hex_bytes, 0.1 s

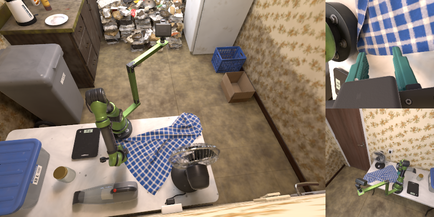R -218 970 315, -5 87 49, 43 46 -78, 40. Camera 1819, 2 84 55, 100 -3 0

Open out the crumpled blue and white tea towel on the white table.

6D578486F87F824804929
